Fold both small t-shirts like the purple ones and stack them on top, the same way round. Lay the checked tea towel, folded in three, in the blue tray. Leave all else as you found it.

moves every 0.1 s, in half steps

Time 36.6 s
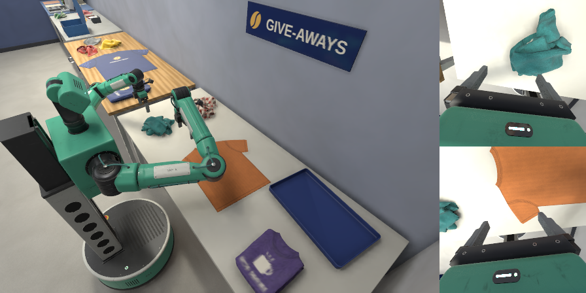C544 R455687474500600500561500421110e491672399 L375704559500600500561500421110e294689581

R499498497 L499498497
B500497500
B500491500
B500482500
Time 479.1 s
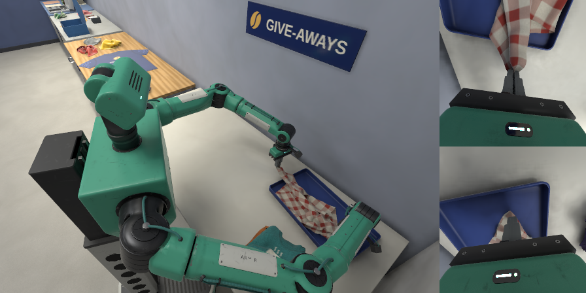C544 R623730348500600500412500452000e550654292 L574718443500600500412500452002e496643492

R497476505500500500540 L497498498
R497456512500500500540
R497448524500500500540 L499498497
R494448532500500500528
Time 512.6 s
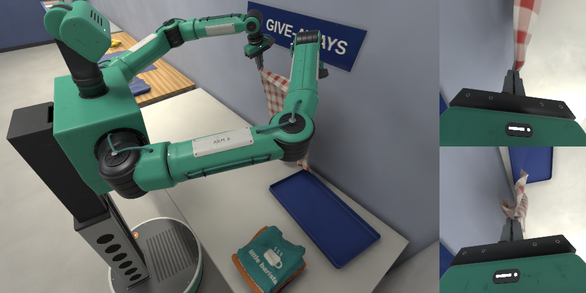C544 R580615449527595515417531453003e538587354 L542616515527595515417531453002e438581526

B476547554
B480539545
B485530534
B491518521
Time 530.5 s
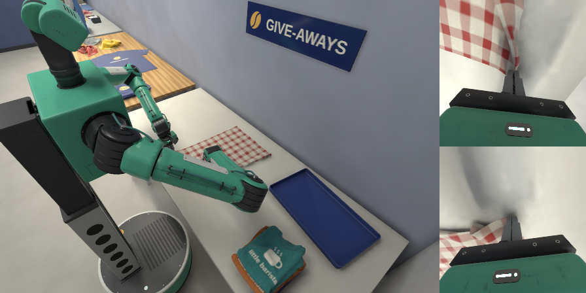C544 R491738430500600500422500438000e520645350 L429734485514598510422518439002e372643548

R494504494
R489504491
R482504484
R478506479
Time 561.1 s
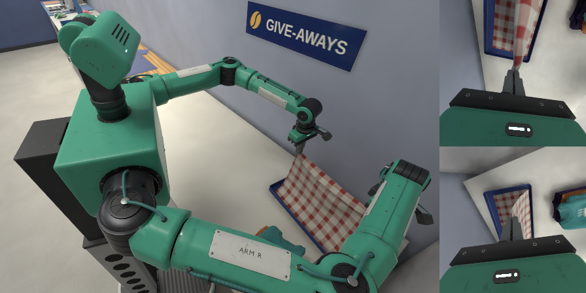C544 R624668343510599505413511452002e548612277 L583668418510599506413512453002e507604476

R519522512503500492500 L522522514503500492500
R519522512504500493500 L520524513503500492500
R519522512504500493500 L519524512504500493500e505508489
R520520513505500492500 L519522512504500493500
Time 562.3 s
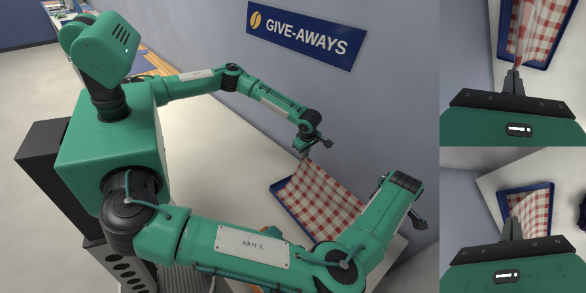C544 R636680349521597511415524453002e550619285 L594680424522597512415524454002e509610473

hold
hold
hold
hold
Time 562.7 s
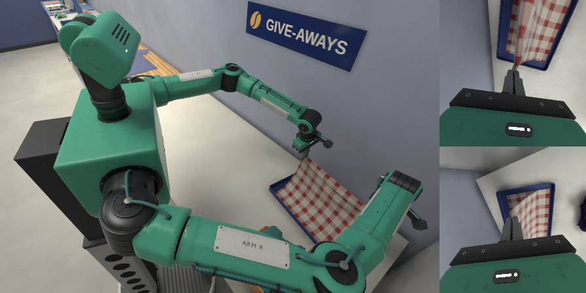C544 R636680349521597511415524453002e550619285 L594680424521597512415524454002e509610473

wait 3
R496490502 L497492501
R496484502 L498486503
R496478502 L498478503
R494474501 L496474502
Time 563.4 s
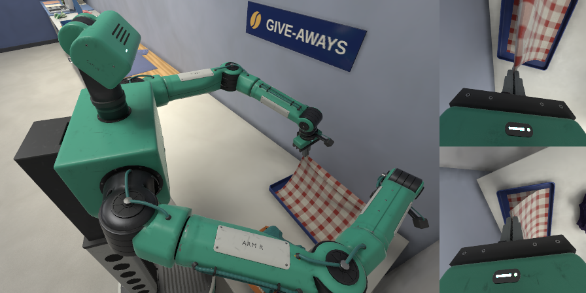C544 R636678349521597511415524453002e550618285 L594677424521597511415524454002e508609473

R496470502 L496470502
R497470501 L496470502
R497474501 L496472502
R497474501 L497474501
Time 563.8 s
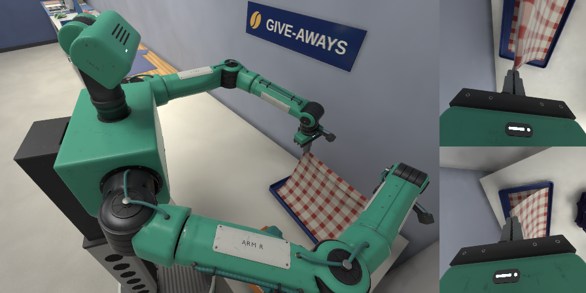C544 R635672349521597511415524453002e550615285 L594672424522597512415524454002e508606474

R496472502e504496512 L498474499e504484493
R496472502e504490512 L498472499
R496476502e502484508 L497474501
R497480501e504490512 L496484500
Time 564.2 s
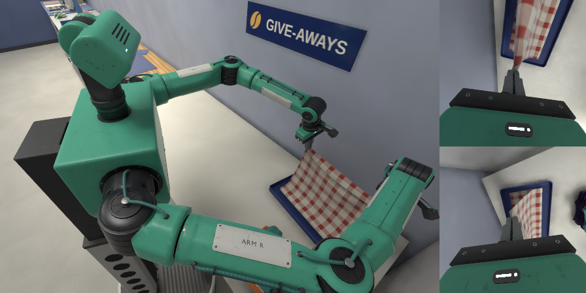C544 R635667349521597511415524453002e550612284 L594666424522597512415524454002e508602474

L496492502
hold
hold
hold
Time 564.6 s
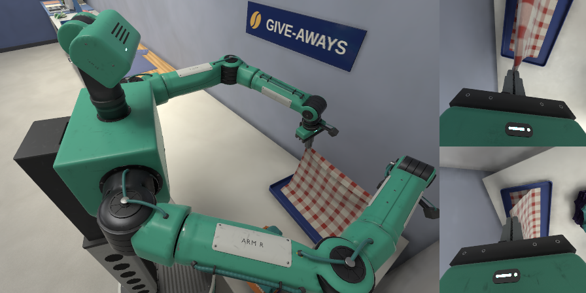C544 R636666349521597511415524453002e550612285 L594666424521597512415524454002e508602474

hold
R496496500
hold
hold
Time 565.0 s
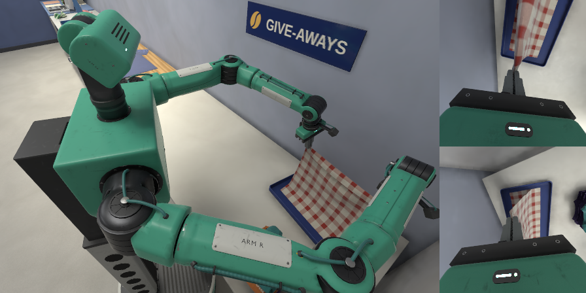C544 R635666349521597511415524453002e550612284 L594666424521597512415524454002e508602474

hold
R502502504501500498500 L501502503501500498500
R507508507502500497500 L507508504502500497500
R511516509503500495500 L513516509503500495500
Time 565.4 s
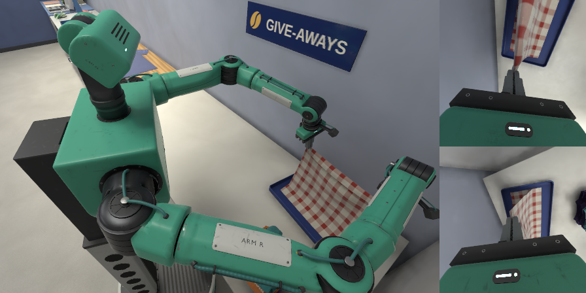C544 R636667350522597512415525453002e550612285 L595667424522597512415525454002e508602474

R515522510504500493500 L516522512504500493500
R514526511504500493500 L516526512503500492500
R514524511503500492500 L517528511503500492500
R516524512503500492500 L517526514504500493500
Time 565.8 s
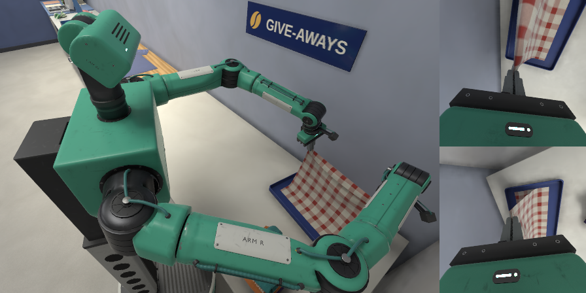C544 R640673352527595514416530454002e550616288 L599672427527595514416530454002e509605472

R516526512504500493500 L516526512504500493500
R517528511504500493500 L516526512503500492500
R517526511505500492500 L516526512503500492500
R516526512504500490500 L516524512504500493500
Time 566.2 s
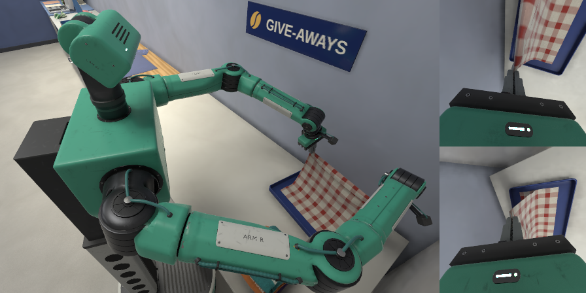C544 R645679354531594517418535455002e551619291 L604679429531594517418535455002e510609471

R517524514503500492500 L516524512504500493500
R517524511504500493500 L516524512503500492500
R514524511504500493500 L516524512504500493500
R514524511502500494500 L515526510504500493500
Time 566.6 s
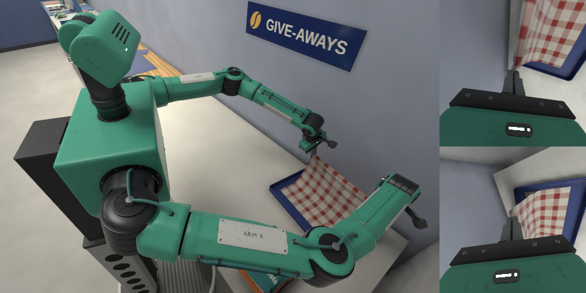C544 R649685357535591520420540456002e551623296 L608685432535592519420540456002e510613469

R514522511502500494500 L516526508504500493500
R514524511504500493500 L518526509503500492500
R515524510504502493500 L515526510503500492500
R515526510503500492500 L515528507503500495500
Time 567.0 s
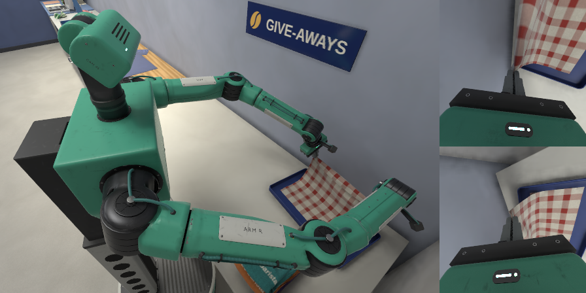C544 R653691359539590522421545457002e550627302 L612691434540589521422545457002e511617466

R515522510503500492500 L515526510503500495500e510518473
R510518506 L511520509503500495500
R505512503502500497500 L507510507
R501504503 L502504504499500497500
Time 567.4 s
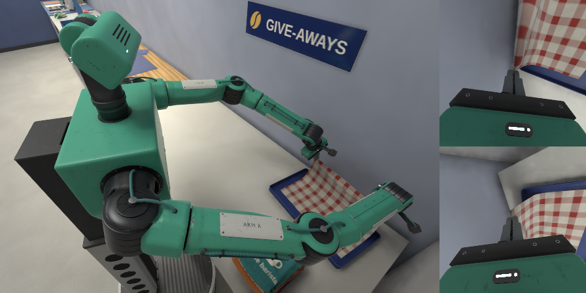C544 R657696361542588523423548458002e550630308 L615696436542588523423548458002e512619463

hold
L496496502501500498500
hold
hold
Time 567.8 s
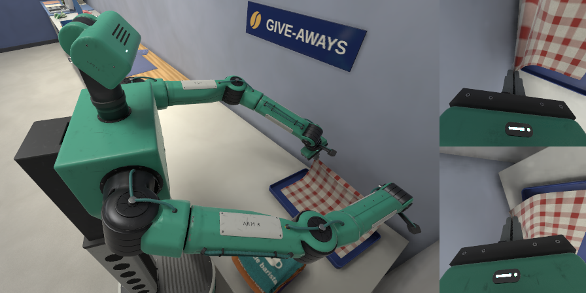C544 R657696361542588523423548458002e550630309 L615696436543587523423549458002e512620463

hold
hold
R493494500
R491492499
hold
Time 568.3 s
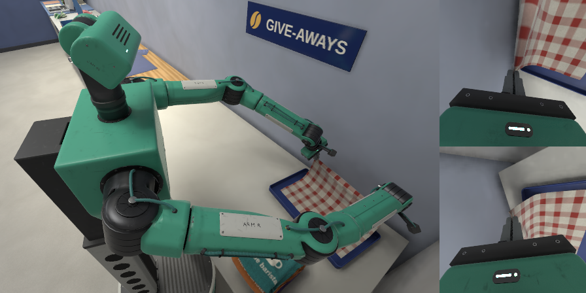C544 R657696361542588523423548458002e550630308 L615696436543587523423549458002e512620463

R494496498
hold
L497498501
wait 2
R487498494499500502500 L489500495498500503500
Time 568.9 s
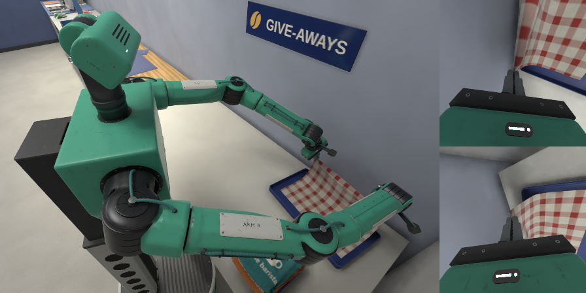C544 R657696361542588523423548458002e550630308 L616696436543587523423549458002e512620463

R479500489497500505500 L481502488497500505500
R470502483495500508500 L474506486495500508500
R464504482492500512500 L469508482492500512500
R462508481492500512500 L465508480494500513500
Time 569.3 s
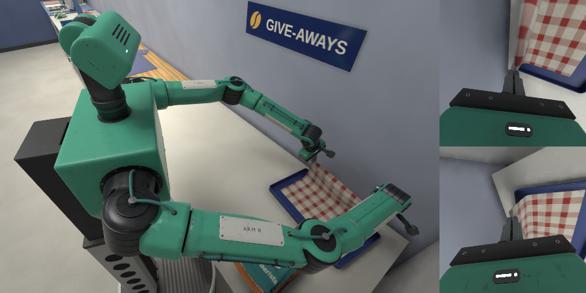C544 R652697358537591520421542456002e550629303 L611698433537591520420542456002e511620464

R464508482494500513500 L465508480494500513500
R462508481493500515500 L464508482491500513500
R462508481493500515500 L463508484491500513500
R463508484491500513500 L463510484491500513500
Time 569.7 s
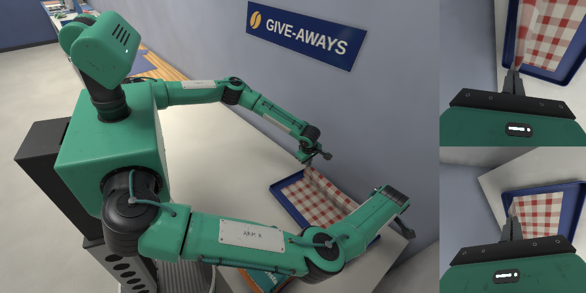C544 R645700354528595515417532454002e550629298 L604700428528595515417532454002e511622466

R464508482491500513500 L466510483493500515500e500508493
R463510484492500512500 L465512485494500513500e502506494
R465516485494500513500 L465516485492500512500e499510497
R466520486494500513500 L466520486492500512500
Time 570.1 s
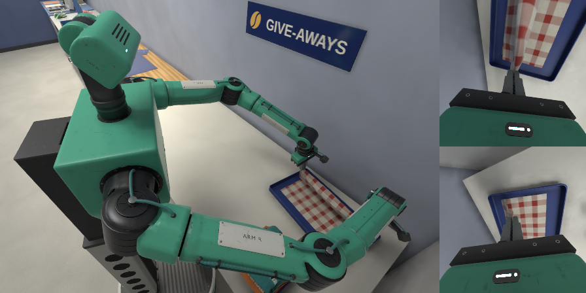C544 R638703350519598510414521453002e549630295 L597703425519598510414521453002e510623467

R468518487492500512500 L468520487494500510500
R471520486494500510500 L470522488494500510500
R471522486494500510500 L474524488494500513500
R472524484494500510500 L477524488494500513500
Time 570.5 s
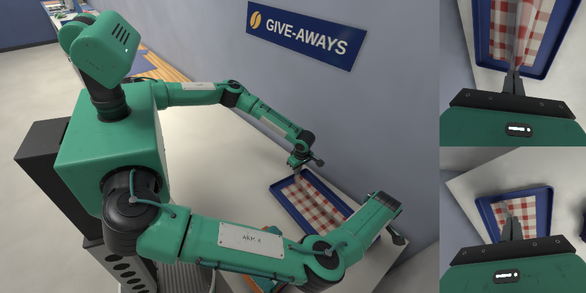C544 R632708347511599506413512452002e549631294 L591708422510599506413512452002e509626467

R473524487494500510500 L477524488494500510500
R474526488495500511500 L476528489495500508500
R477526492495500511500 L478528490495500508500
R481520493495500508500 L482522491495500508500
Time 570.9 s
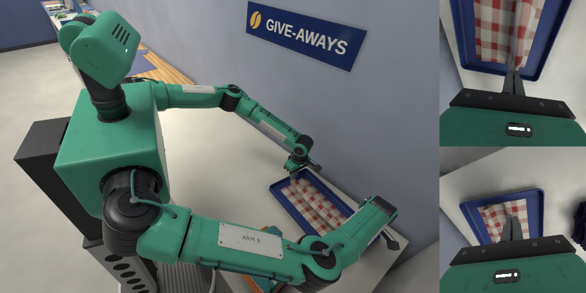C544 R627714344503600502412503452002e548634296 L587714419503600501412503452002e509631465

R484514495496500507500 L486516496496500507500
R490506496 L491506499
hold
R496496500
